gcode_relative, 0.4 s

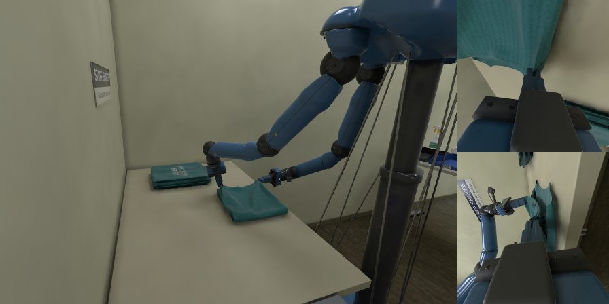R 505 -49 55, 48 87 -12, 0 -14 -99, 2. L 618 171 69, 3 -36 -93, 60 75 -27, 4. Base. Camera -173 1025 571, 63 -73 -27, -75 -66 3

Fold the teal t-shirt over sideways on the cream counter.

T1 G91 G1 X13.4 Y-6.5 Z0.2 A0.6 B3.3 C-0.3 S0.0
T2 G91 G1 X18.5 Y-8.2 Z-2.8 A1.3 B0.9 C4.9 S0.0
